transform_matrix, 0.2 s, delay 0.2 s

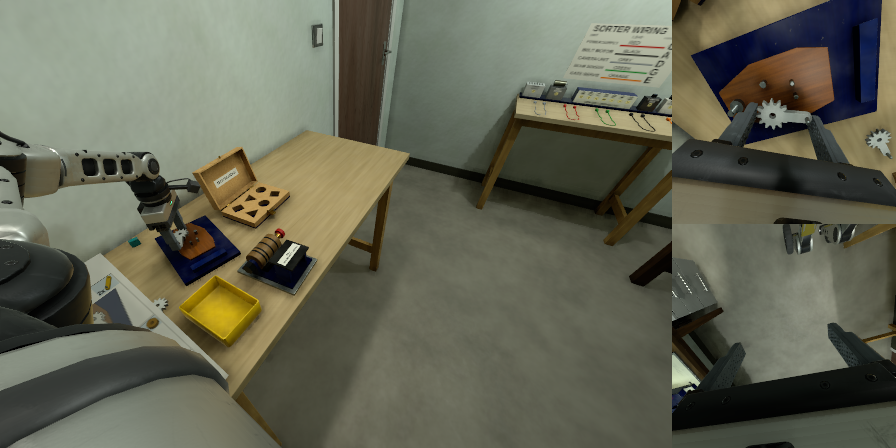R 302 -295 466, 0 0 -100, 0 100 0, 110. L 281 681 51, 0 0 -100, -66 -75 0, 68. Base. Head 34 42. Camera 109 47 538, 62 42 -66, 57 -82 0
right matrix: -1.000 0.000 0.000 0.302 0.000 1.000 0.001 -0.295 0.000 0.001 -1.000 0.466; gripper: 0.110
left matrix: 0.751 -0.661 0.003 0.281 -0.661 -0.751 -0.003 0.681 0.004 0.000 -1.000 0.051; gripper: 0.068
base: 0.000 0.000 0.000
head: 0.601 0.726

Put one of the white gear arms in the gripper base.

right matrix: -1.000 0.001 0.000 0.302 0.001 1.000 0.000 -0.295 0.000 0.000 -1.000 0.466
left matrix: 0.750 -0.661 0.004 0.283 -0.661 -0.750 -0.003 0.680 0.005 0.000 -1.000 0.048; gripper: 0.058
head: 0.601 0.724
